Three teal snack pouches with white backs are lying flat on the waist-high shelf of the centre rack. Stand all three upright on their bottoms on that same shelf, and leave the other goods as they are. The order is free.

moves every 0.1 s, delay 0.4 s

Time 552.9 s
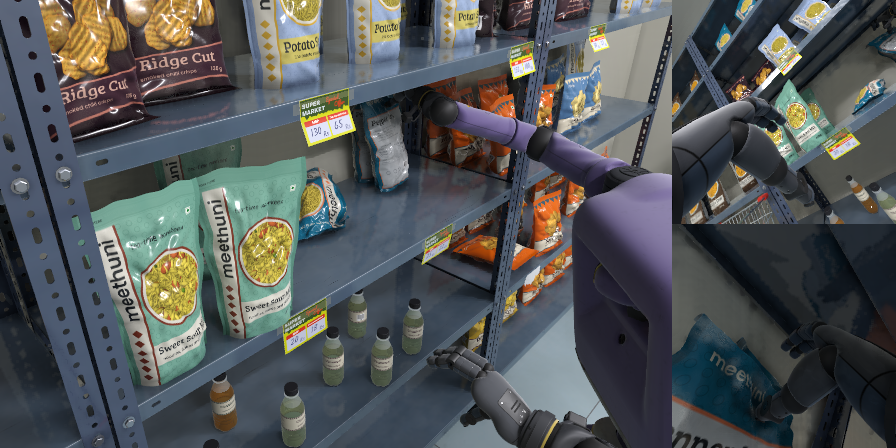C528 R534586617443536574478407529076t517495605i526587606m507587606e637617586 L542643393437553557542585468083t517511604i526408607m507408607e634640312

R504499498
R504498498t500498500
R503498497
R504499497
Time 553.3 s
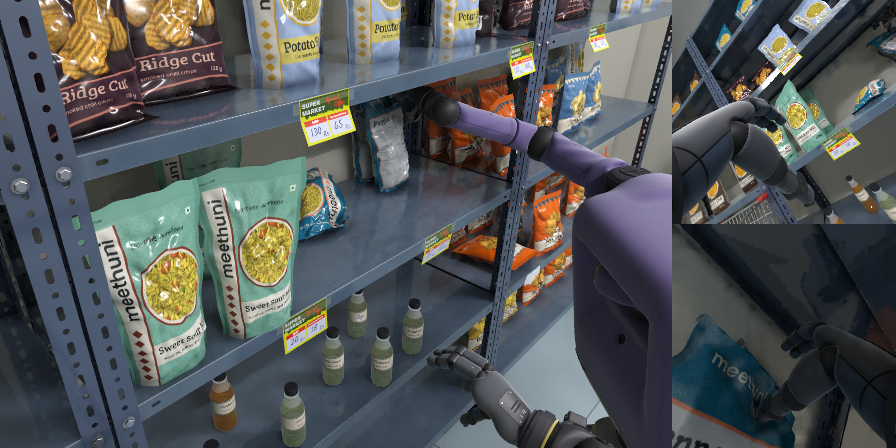C528 R535586617443536574478407529077t517495606i526587606m507587606e637617586 L542643393437553557542585468083t517511604i526408607m507408607e634640312

R504499497
R504499497
R504499497
R504499498t501499500
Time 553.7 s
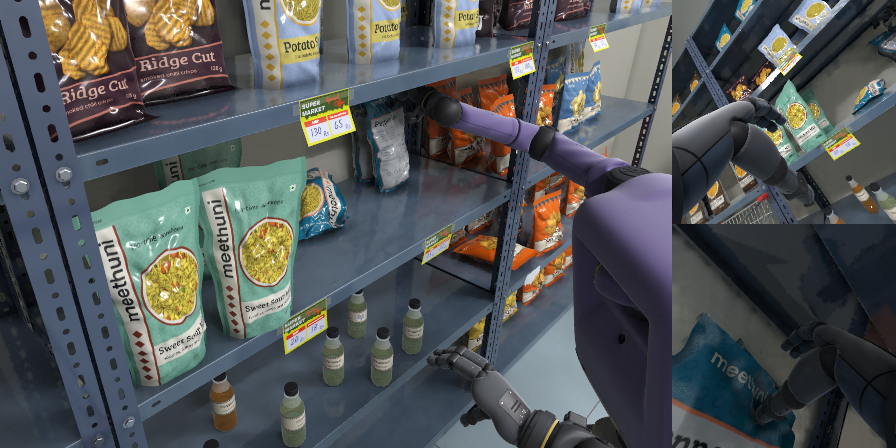C528 R536586616443536574478407529078t516493606i526587606m507587606e638617587 L542643393437553557542585468083t517511604i526408607m507408607e634640312

R504498498
R504498497
R504498497
R504499498t500498499
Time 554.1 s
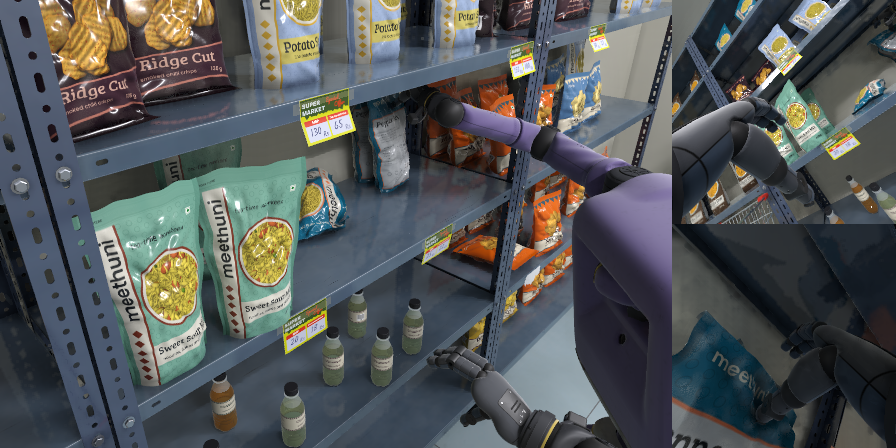C528 R538586615443536574478407529078t516494606i526587606m507587606e639617587 L542643393437553557542585468083t517511604i526408607m507408607e634640312

R503499498
R503499498
R503499497
R503498498
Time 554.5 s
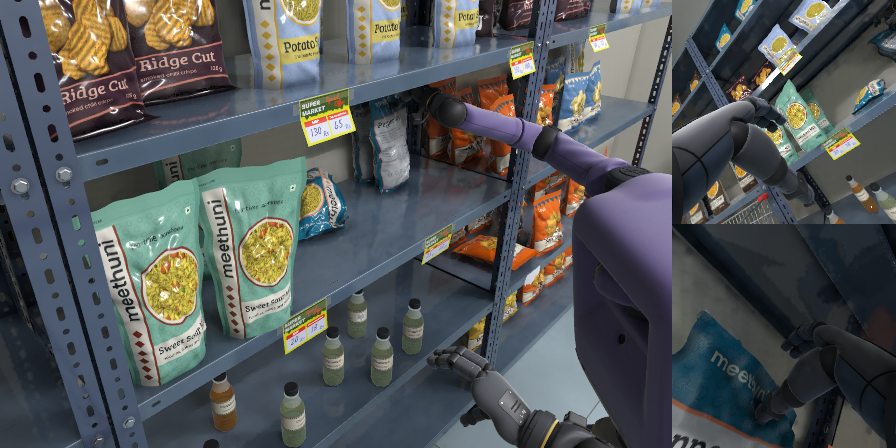C528 R539586614443536574478407529077t517494606i526587606m507587606e640617587 L542643393437553557542585468083t517511604i526408607m507408607e634640312

R502498498
R502498499
R502499499
Rt500499500
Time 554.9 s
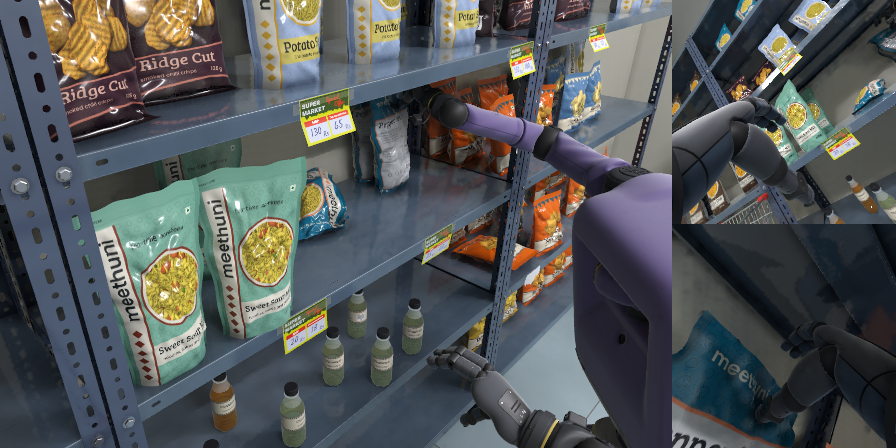C528 R540586613443536574478407529078t517493605i526587606m507587606e641617587 L542643393437553557542585468083t517511604i526408607m507408607e634640312

hold
hold
hold
hold
hold
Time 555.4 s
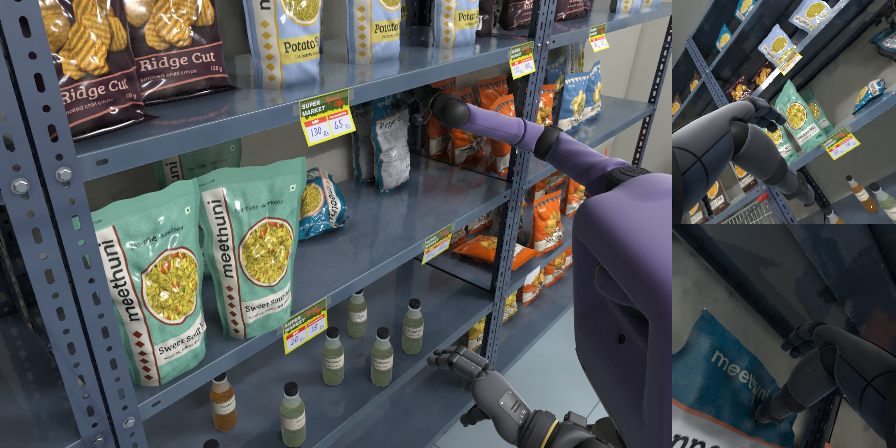C528 R540586613443536574478407529078t517493605i526587606m507587606e642617587 L542643393437553557542585468083t517511604i526408607m507408607e634640312

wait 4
Rt500499499
hold
hold
hold
Rt500499500
Rt500501500
Rt500502500
Rt501503500
Rt501503501
Rt500500501
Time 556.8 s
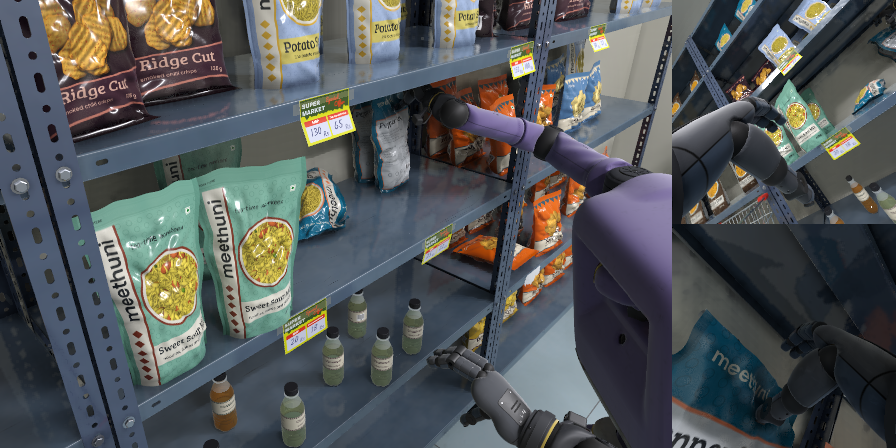C528 R540586613443536574478407529078t517493605i526587606m507587606e642617587 L542643393437553557542585468083t517511604i526408607m507408607e634640312

Rt500498501
Rt500497500
Rt500498500
hold
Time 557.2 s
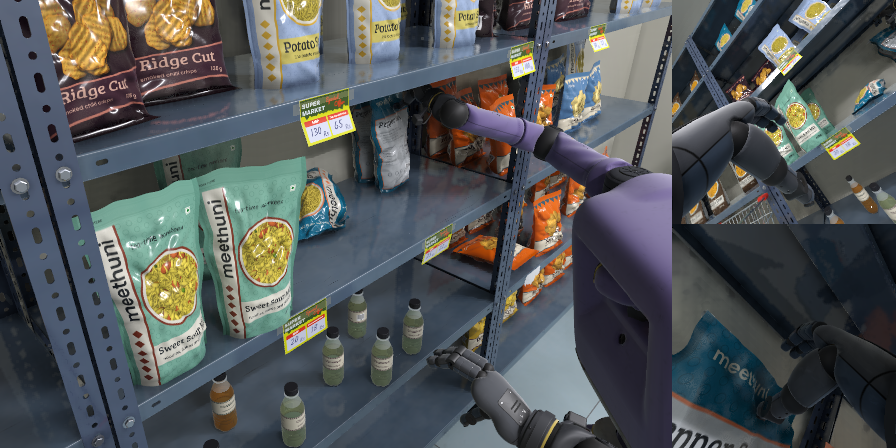C528 R540586613443536574478407529075t517497605i526587606m507587606e642617587 L542643393437553557542585468083t517511604i526408607m507408607e634640312

hold
hold
hold
hold
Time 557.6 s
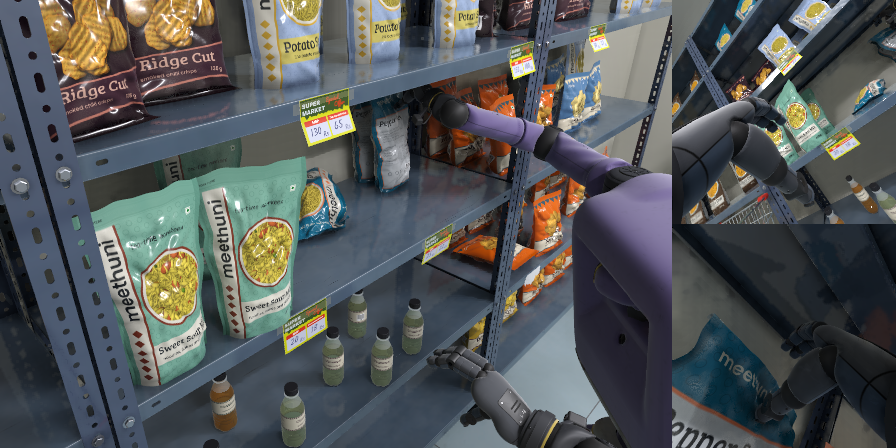C528 R540586613443536574478407529078t517494606i526587606m507587606e642617587 L542643393437553557542585468083t517511604i526408607m507408607e634640312

hold
hold
hold
hold
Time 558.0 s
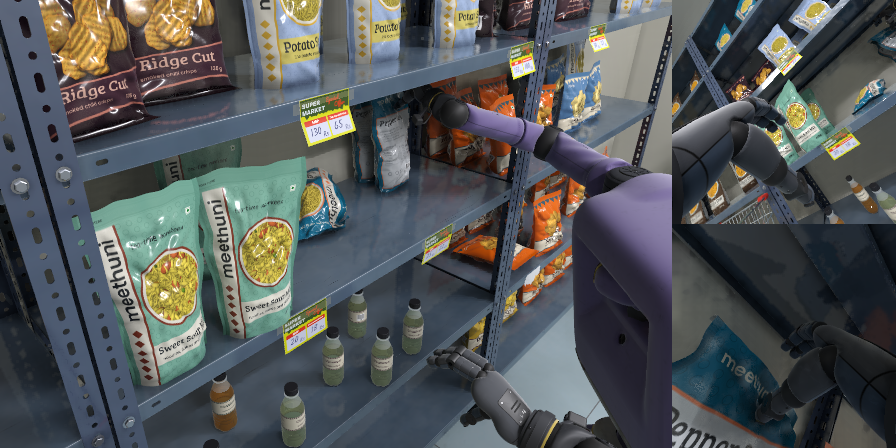C528 R540586613443536574478407529078t517493606i526587606m507587606e642617587 L542643393437553557542585468083t517511604i526408607m507408607e634640312

hold
hold
hold
hold
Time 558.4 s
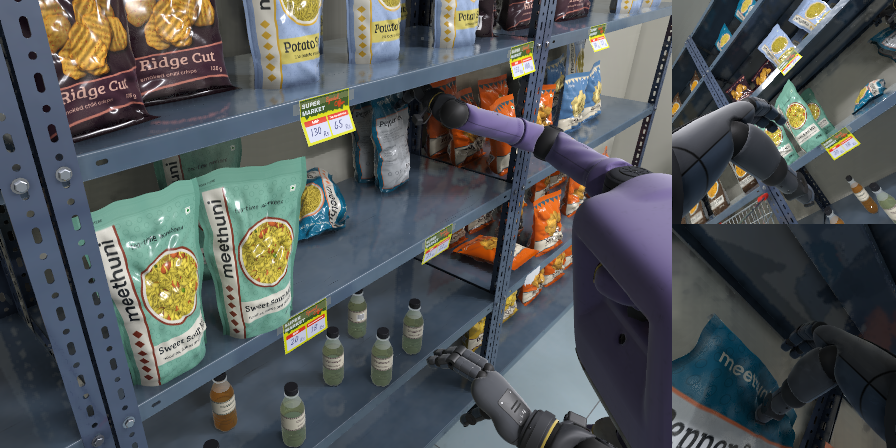C528 R540586613443536574478407529078t517493606i526587606m507587606e642617587 L542643393437553557542585468083t517511604i526408607m507408607e634640312

hold
hold
hold
hold
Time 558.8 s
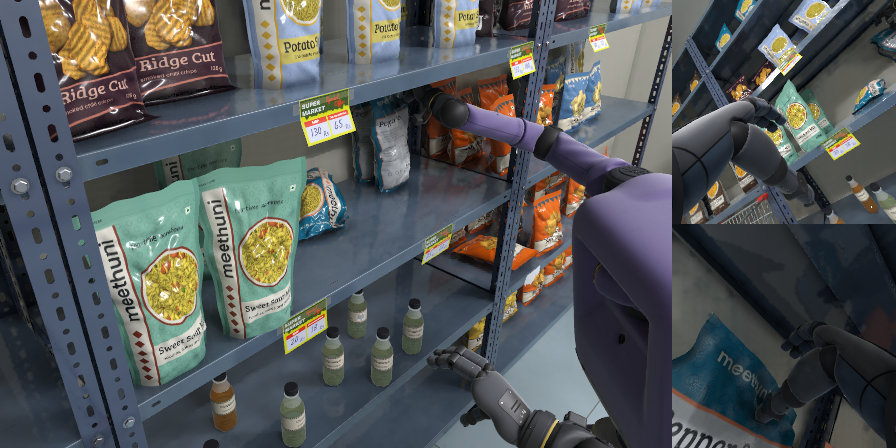C528 R540586613443536574478407529078t517493606i526587606m507587606e642617587 L542643393437553557542585468083t517511604i526408607m507408607e634640312

hold
hold
hold
hold
hold
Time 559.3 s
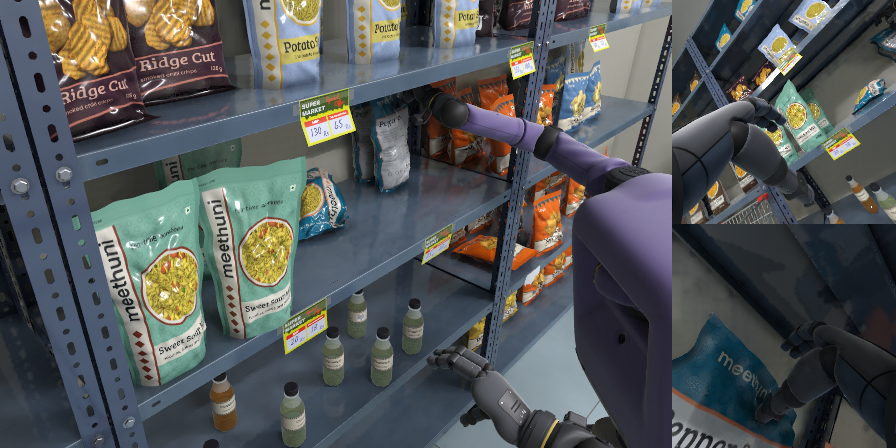C528 R540586613443536574478407529078t517493606i526587606m507587606e642617587 L542643393437553557542585468083t517511604i526408607m507408607e634640312

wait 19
R500498500
R499498501
R497498502
R496499504
R495499504
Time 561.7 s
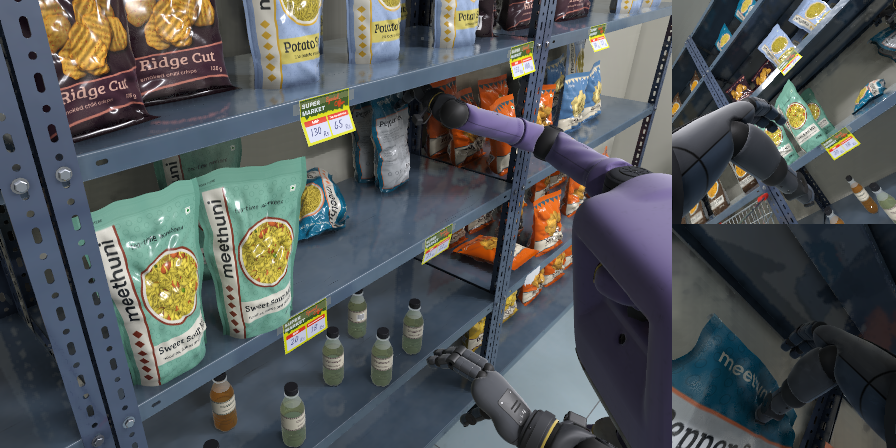C528 R540586613443536574478407529078t517493606i526587606m507587606e642617587 L542643393437553557542585468083t517511604i526408607m507408607e634640312

R495499505
R495499504
R495499504
R496499503
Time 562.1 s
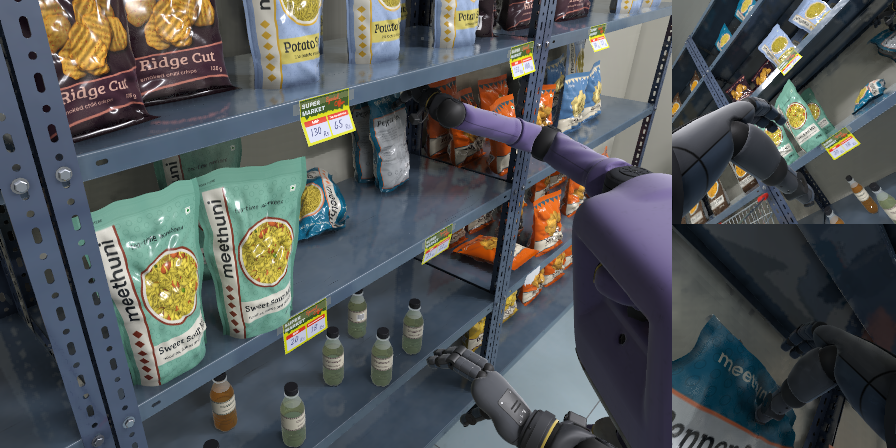C528 R538586614443536574478407529078t517494606i526587606m507587606e640617587 L542643393437553557542585468083t517511604i526408607m507408607e634640312

R498499503
R499500501
R500500501
R500501501
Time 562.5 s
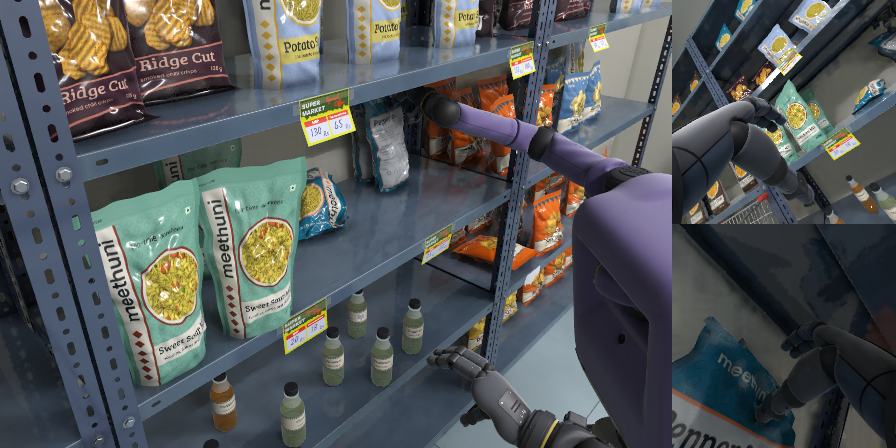C528 R535586616443536574478407529078t517494606i526587606m507587606e638617586 L542643393437553557542585468083t517511604i526408607m507408607e634640312

R500503501
R500504500
R501504500
R501504500
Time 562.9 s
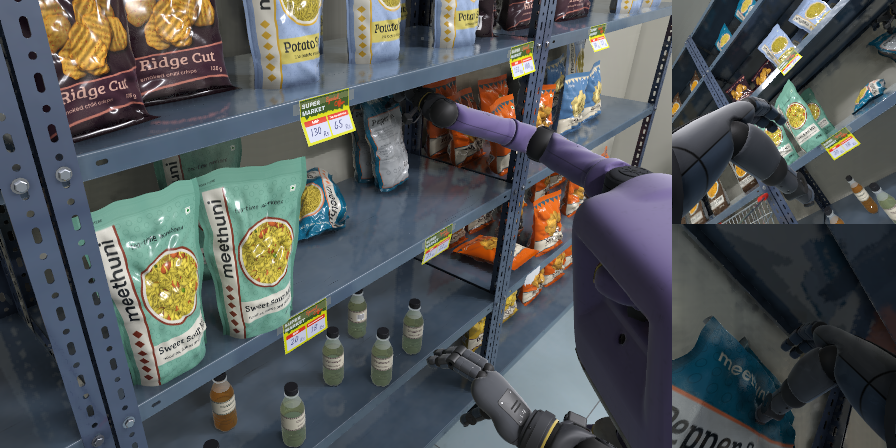C528 R534587617443536574478407529078t517494606i526587606m507587606e637617586 L542643393437553557542585468083t517511604i526408607m507408607e634640312

R500504501
R500504501
R500504500
R501504500
